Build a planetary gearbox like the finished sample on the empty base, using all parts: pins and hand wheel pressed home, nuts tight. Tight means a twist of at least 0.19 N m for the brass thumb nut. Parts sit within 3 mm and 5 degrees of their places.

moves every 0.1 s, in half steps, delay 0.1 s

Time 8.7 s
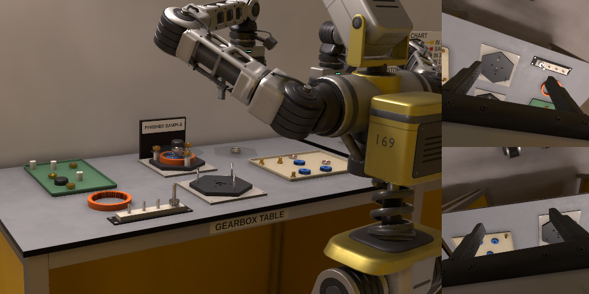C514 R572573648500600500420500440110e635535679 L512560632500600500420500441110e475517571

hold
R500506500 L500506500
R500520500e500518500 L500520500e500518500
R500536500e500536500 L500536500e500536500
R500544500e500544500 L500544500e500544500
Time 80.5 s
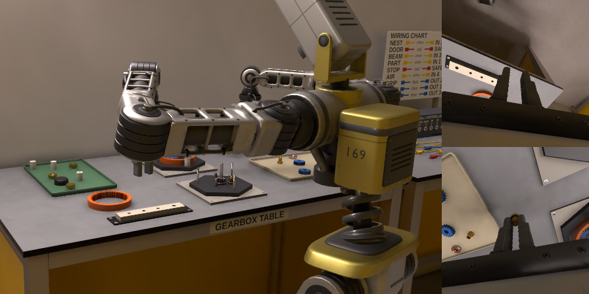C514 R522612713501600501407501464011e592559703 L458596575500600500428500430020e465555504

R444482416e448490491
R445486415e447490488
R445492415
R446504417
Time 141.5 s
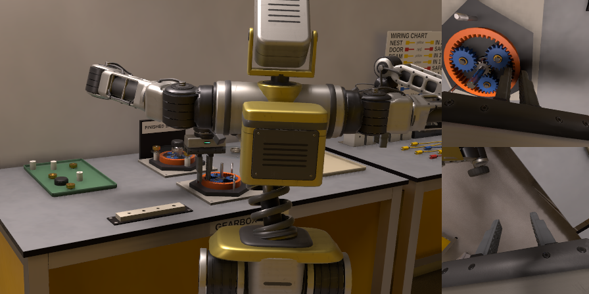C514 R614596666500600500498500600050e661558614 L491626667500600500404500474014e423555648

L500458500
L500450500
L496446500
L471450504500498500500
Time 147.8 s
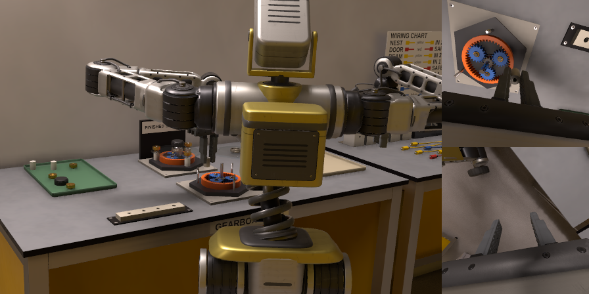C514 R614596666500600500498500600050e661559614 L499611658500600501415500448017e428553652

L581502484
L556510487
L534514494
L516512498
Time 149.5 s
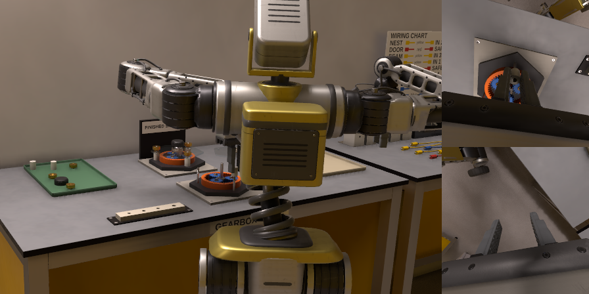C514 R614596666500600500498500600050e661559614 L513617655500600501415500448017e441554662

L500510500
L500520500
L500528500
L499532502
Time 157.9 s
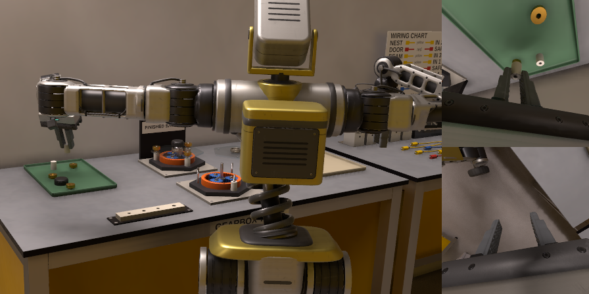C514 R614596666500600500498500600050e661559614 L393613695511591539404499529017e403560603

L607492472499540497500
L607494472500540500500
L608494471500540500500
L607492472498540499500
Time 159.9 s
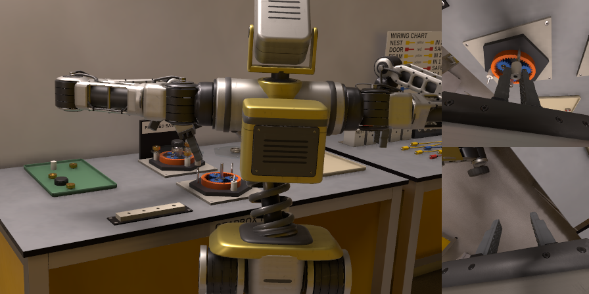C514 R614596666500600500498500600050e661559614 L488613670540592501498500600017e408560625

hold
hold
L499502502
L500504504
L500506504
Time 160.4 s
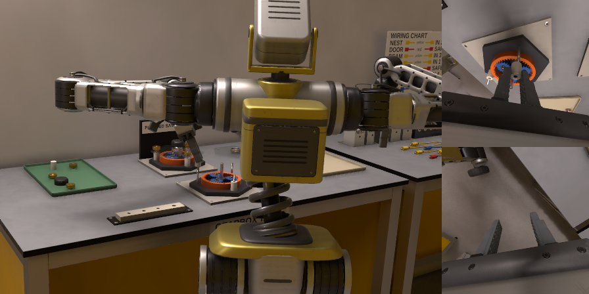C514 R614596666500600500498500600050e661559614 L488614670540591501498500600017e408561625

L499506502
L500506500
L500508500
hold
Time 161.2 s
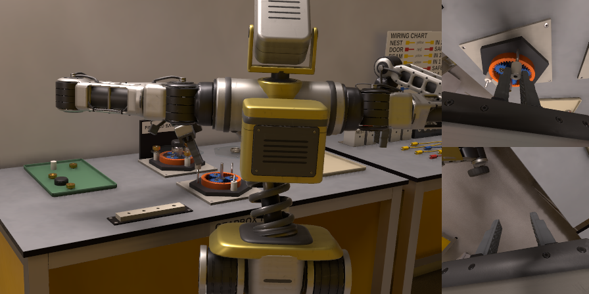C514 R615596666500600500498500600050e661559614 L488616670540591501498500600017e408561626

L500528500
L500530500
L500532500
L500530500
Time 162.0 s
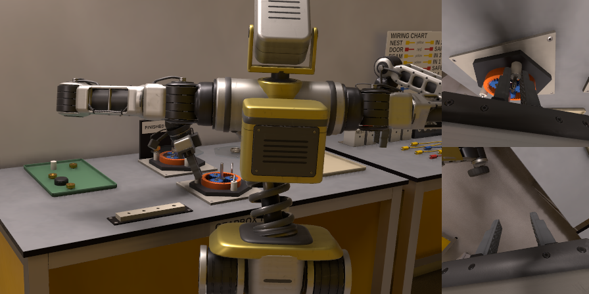C514 R614596666500600500498500600050e661559614 L488626670540591501498500600017e409564626

hold
L500500500500500500510
L500500500500500500505
hold
hold
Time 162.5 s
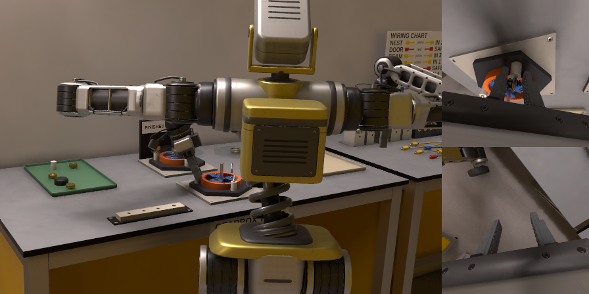C514 R614596666500600500498500600050e661559614 L488626670540591501498500600022e409565626

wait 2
L500490500
L500478500
L500466500
L497456501500498500500
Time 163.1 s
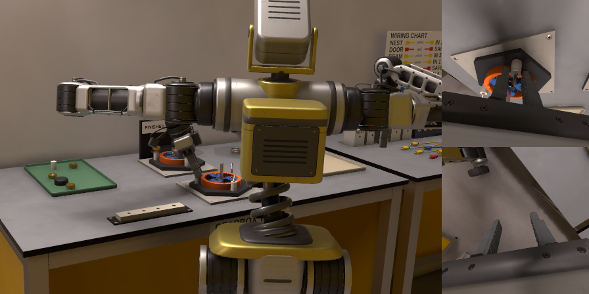C514 R614596666500600500498500600050e661559614 L488623670540591501498500600022e409563626

L485442505499488502500
L468432511499478502506
L439442519499470504500
L414462529498466506500
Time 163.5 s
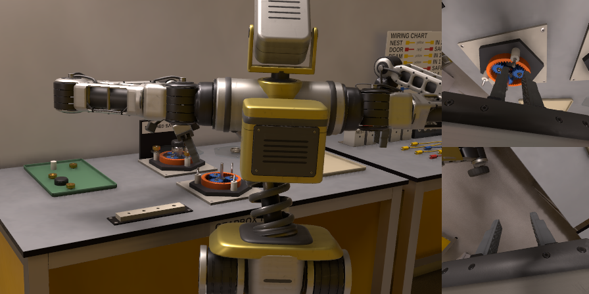C514 R615596666500600500498500600050e661559614 L483610672539592506486500599028e406560620

L401484535498466506500
L396500535499466504500
L395510533498466506500
L395512533498466506500
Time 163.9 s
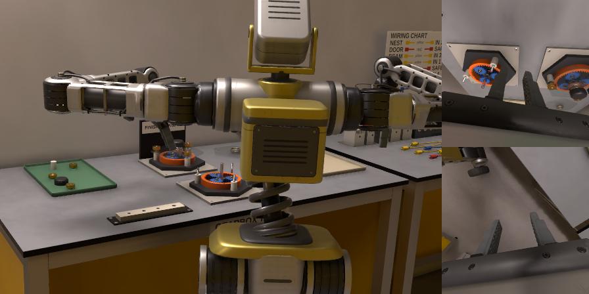C514 R614596666500600500498500600050e661559614 L461608679533593514461501592028e404559610

L396514535498466506500
L395514533498466506500
L395516533498466506500
L395514533498464506500
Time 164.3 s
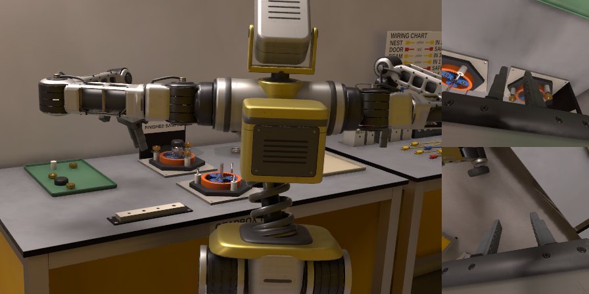C514 R614596666500600500498500600050e661559614 L438610686526595519439500579028e403559606

L395514533496464505500
L395514533496466505500
L395514533497466503500
Re502500501 L398514532497466503500e504496527
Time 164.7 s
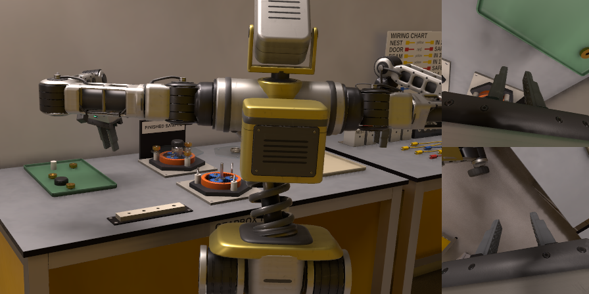C514 R614596666500600500498500600050e661559614 L418613692519596522423501563028e403560608

L398516532496466505500
L397514533496466505500
L398520532495466502500
L401522530497466503500
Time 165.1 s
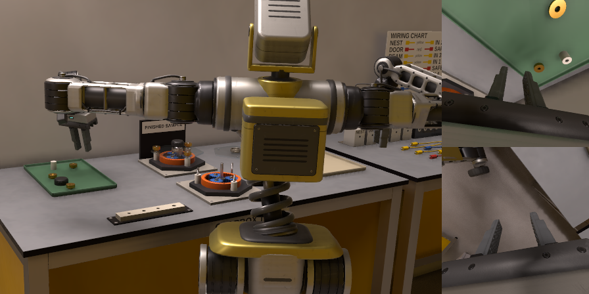C514 R614596666500600500498500600050e661559614 L393617699510597522408501539028e406560619

L415528527497470503500
L431530523497476503500
L458530516497482503500
L477528508499488502500
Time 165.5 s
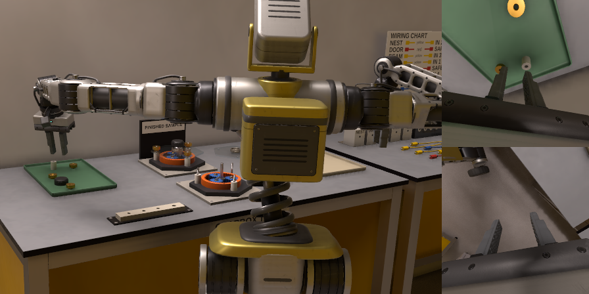C514 R614596666500600500498500600050e661559614 L376623704505598520402501519028e412564633

L490516505501494503500
hold
hold
hold
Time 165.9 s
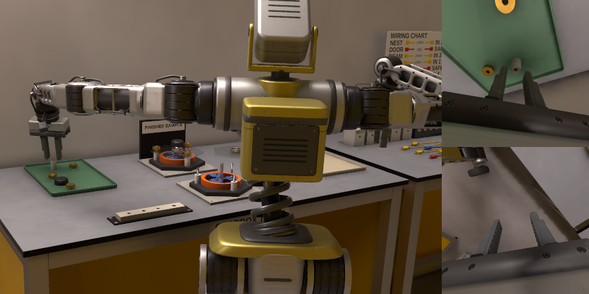C514 R614596666500600500498500600050e661559614 L374626705503598521401500515028e413564634

L501504503
L501510503
L501516503
L499518502
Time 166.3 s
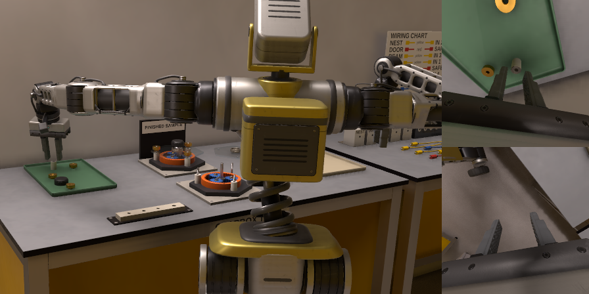C514 R615596666500600500498500600050e661559614 L374627705503598521401500515028e413565635

L500518500
L500516500
hold
hold
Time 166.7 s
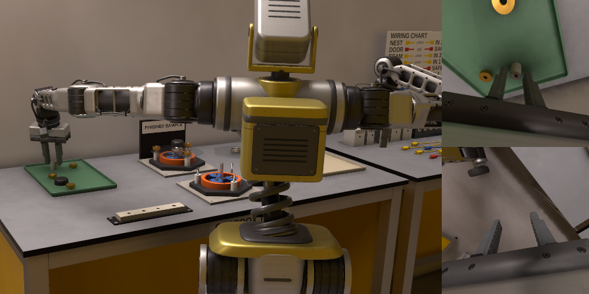C514 R614596666500600500498500600050e661559614 L374630705503598521401500515028e414567635

L500500500
L500500500498500499472
hold
hold
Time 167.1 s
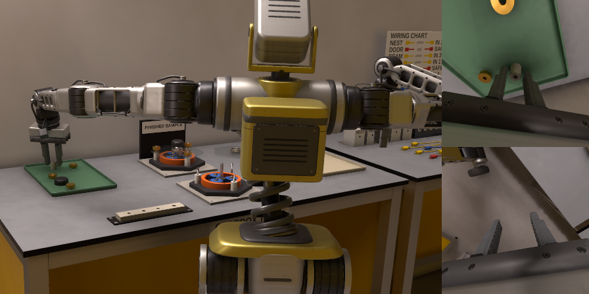C514 R614596666500600500498500600050e661559614 L374631705504598520401501515017e414567637

hold
hold
L500500500
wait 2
L500486500
L504468500
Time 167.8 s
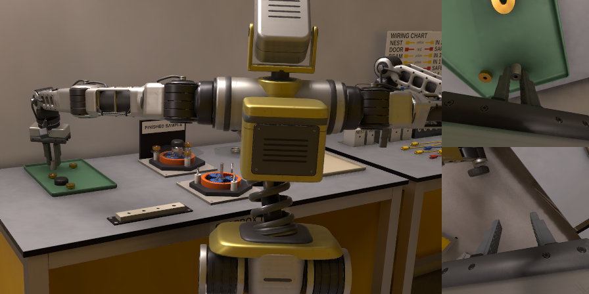C514 R614596666500600500498500600050e661559614 L374630705503598520401500515017e414566636

L527456496502502501500
L555454491500506500500
L582462487500506500500
L602474486500508500500
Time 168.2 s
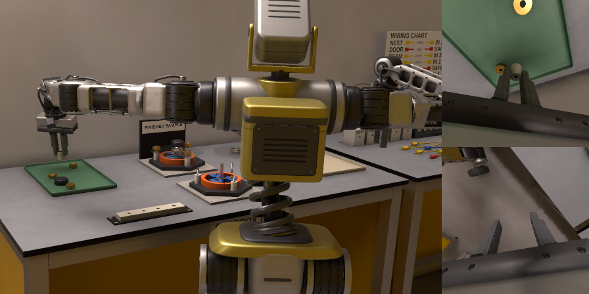C514 R614596666500600500498500600050e661559614 L385621704503598520402500518017e408562625

L611482485500508500500
L612488483499508497500
L613492484499508497500
L613492485499508497500
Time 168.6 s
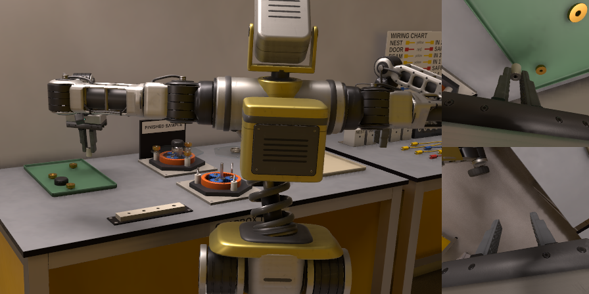C514 R614596666500600500498500600050e661559614 L409618700504598520403499523017e405561617

L613492485498508499500
L612494483498508499500e501494509
L612494483501510498500e503492514
L611492485501510498500
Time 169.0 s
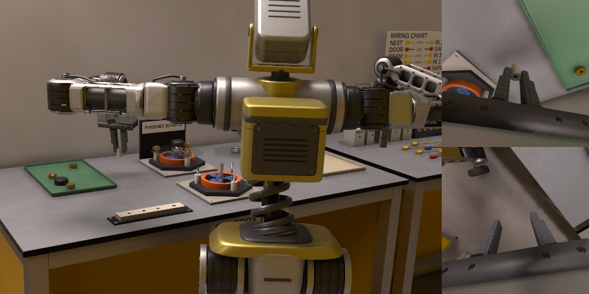C514 R614596666500600500498500600050e661559614 L433616697505598520404499529017e406560618

L611492485498508499500
L611492485500508500500
L611492485501508498500
L611492485501508498500
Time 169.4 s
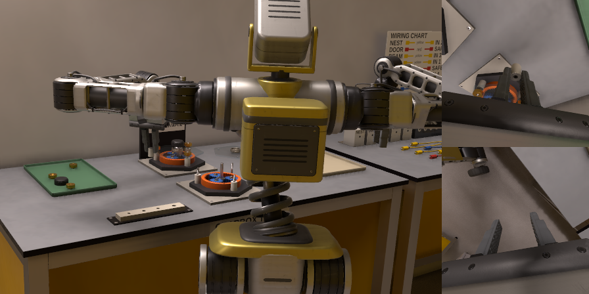C514 R614596666500600500498500600050e661559614 L457614694507598520406499535017e408561626

L611492485498508499500
L611492485498508499500e535494565
L611490485500508500500e543496568
L610492482500508500500e554500572
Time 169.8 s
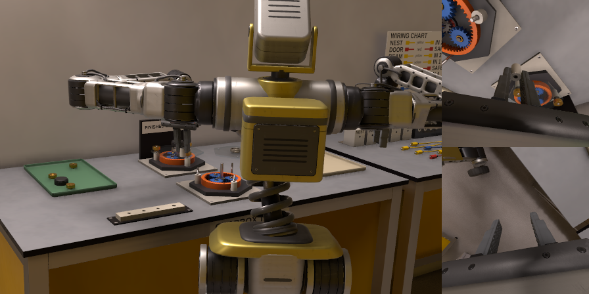C514 R614596666500600500498500600050e661559614 L481612691508598519409500540017e416561640

L609494484500508500500e557504569
L606496485501508498500e565500566
Re500498500 L597500486501506498500e565500559
L582506487500506500500e560506549
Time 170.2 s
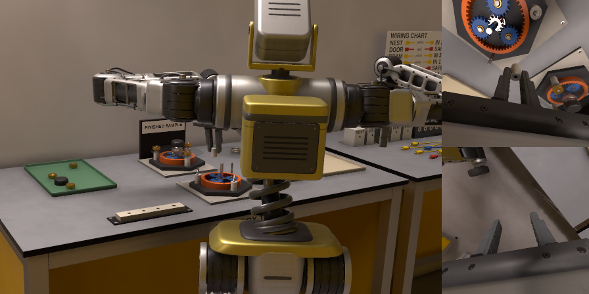C514 R614596666500600500498500600050e661559614 L503612687509598519411500545017e430561655

L557510492e545508532
L534514496501504498500e528506517
L516514498
L504508500
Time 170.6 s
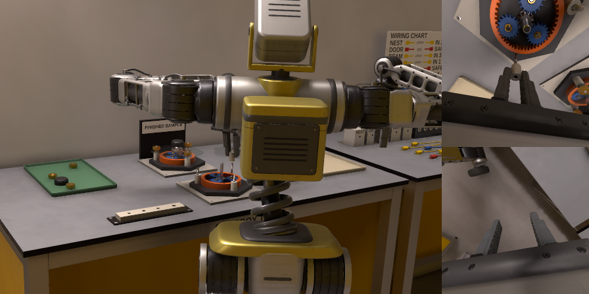C514 R614596666500600500498500600050e661559614 L512614686510598519412500548017e437562660

hold
hold
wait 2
L497500501497500501500
L497502501
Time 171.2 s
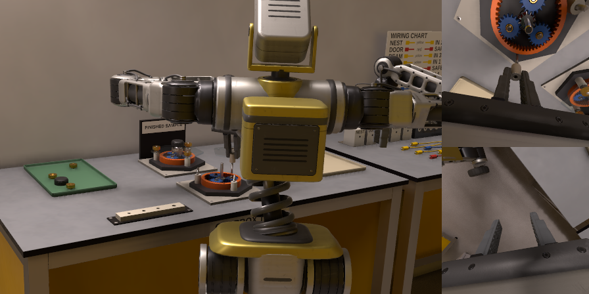C514 R614596666500600500498500600050e661559614 L512614686510598518412500548017e436563659

L500504500
L501508498
L500508500
L500506500
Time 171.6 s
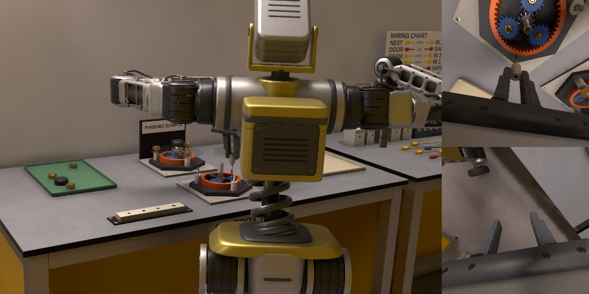C514 R614596666500600500498500600050e661559614 L512615686510598518412500548017e437563660

hold
hold
hold
L500510500
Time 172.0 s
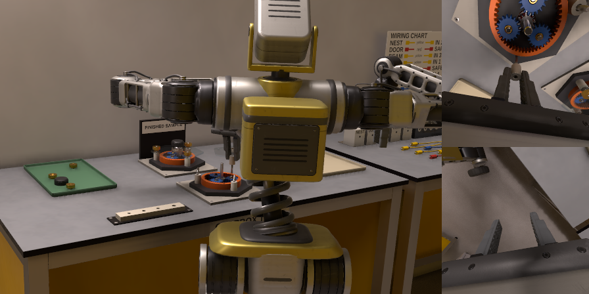C514 R615596666500600500498500600050e661559614 L512616686510598518412500548017e437563659

L500520500
L500528500
L500532500
L500532500
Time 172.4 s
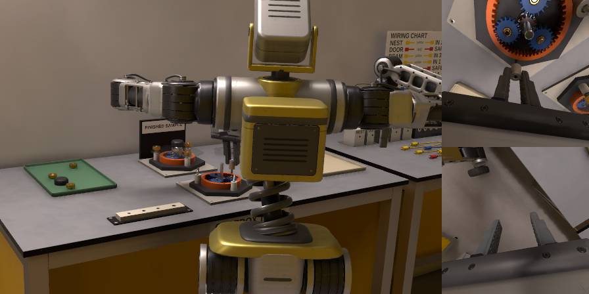C514 R614596666500600500498500600050e661559614 L512622686510598517412500548017e437566659

L500530500
L500524500
L500514500
L500506500
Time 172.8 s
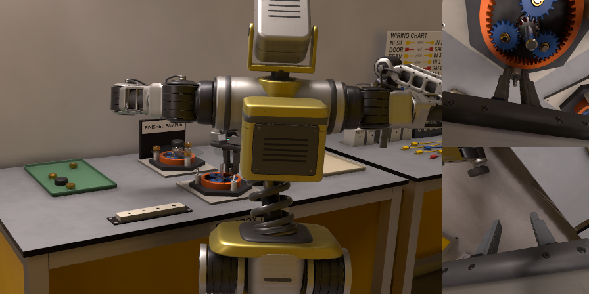C514 R614596666500600500498500600050e661559614 L512627686510598518412500548017e437569659

hold
hold
L500500500500500500510
L500500500500500500508
hold
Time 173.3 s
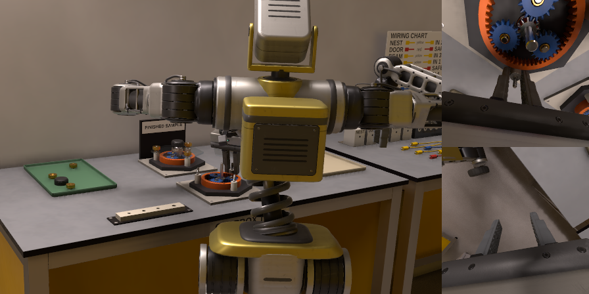C514 R614596666500600500498500600050e661559614 L512627686510598518412500548027e437569659

hold
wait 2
R503502520501490498500 L500490500
R505506543500478496500 L500478500
R505510560500470494500 L500466500
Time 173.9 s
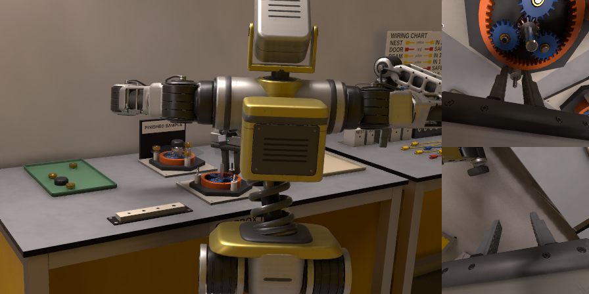C514 R615596668500600500496500600050e661560615 L512626686510598518412500548025e437569659

R506510569500466494500 L498458499
R508510574503464493500 L494440493497500501500e497466501
R508512574503464493500 L488424487495500502500e492454499
R507516571503464493500 L468422471492500505500
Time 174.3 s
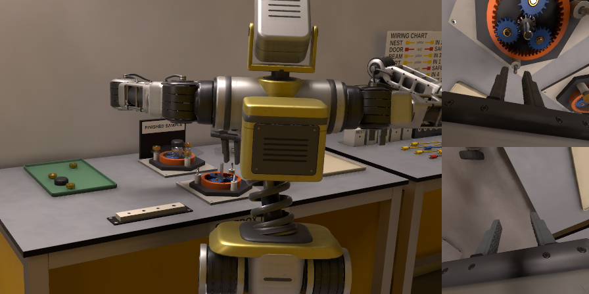C514 R616598684505600502468500595050e656563630 L511614685509598517412500548025e436561659

R507520565505466493500 L446432458489500506500
R504522546504472495500 L425450454490500505500
R503522527503480497500 L410468455492500505500
R501514513 L402482460492500505500
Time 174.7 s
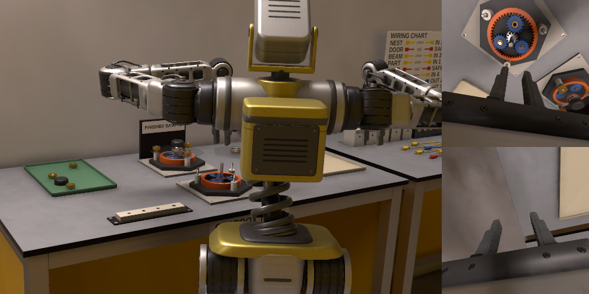C514 R617603696508600505447501585050e653566636 L499601677506599510412500548025e425556650

L399486468492500505500
L397490473492500503500
L396490475494500504500
L395492479494500504500
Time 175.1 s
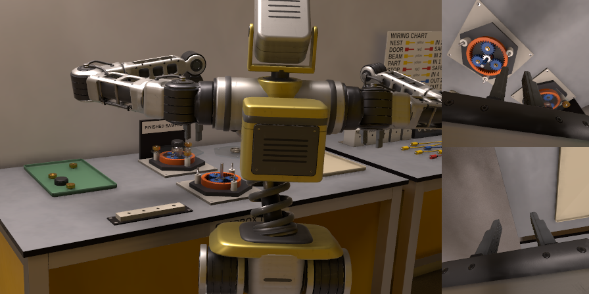C514 R617604697509599506446500584050e652566636 L477598670503600505412500548025e411556631

L398492480494500504500
L410494483494500504500
L426494487
L445496492497500501500
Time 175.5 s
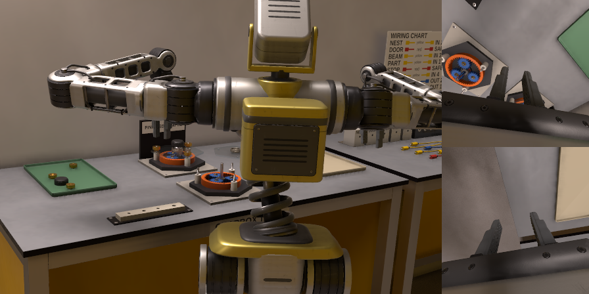C514 R617604697509599506446500584050e653566636 L456596665501600501412500548025e405557614

L464496495
L482498497
L494500500499498502500
hold
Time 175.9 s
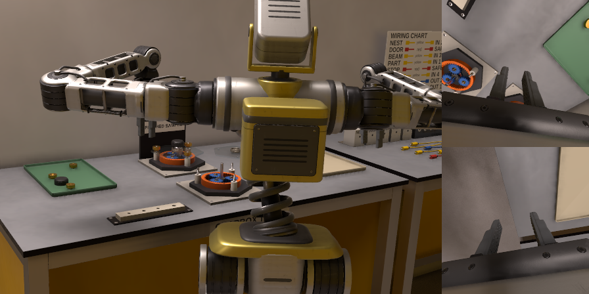C514 R617604697509599506446500584050e653566636 L450596664501600501412500548025e404557610

hold
B500500501
B498500510
B494500527
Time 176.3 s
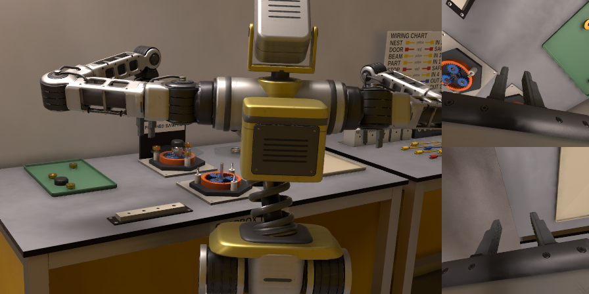C514 R617604697509599506445500584050e652566637 L449596664500600500412500547025e404557609

R498500499 L499500497 B489500545
R496498499500498500500 L497500497 B486499557
B486499562
R499500502 B486499560
